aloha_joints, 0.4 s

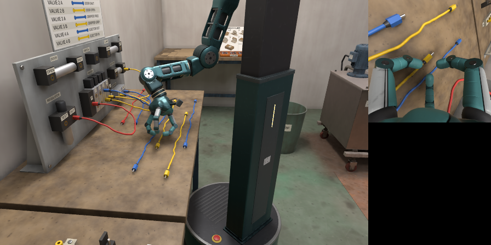R joints -73 14 71 31 -106 -11, 56 405 841, -46 48 -75, 36 87 34, 32, tips 0 -25 137, 21 12 137, -21 12 136. Torso joints 786. Base. Camera -690 864 1290, 71 -56 -42, -62 -78 -2
[-1.282, 0.236, 1.243, 0.546, -1.849, -0.184, 0.21, 0.000, -0.025, 0.137, 0.021, 0.012, 0.137, -0.021, 0.012, 0.136, 0.786, 0.000, 0.000, 0.000]

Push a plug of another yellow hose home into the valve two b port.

[-1.341, 0.294, 1.175, 0.493, -1.865, -0.109, 0.21, 0.000, -0.025, 0.137, 0.020, 0.012, 0.137, -0.021, 0.012, 0.136, 0.786, 0.000, 0.000, 0.000]
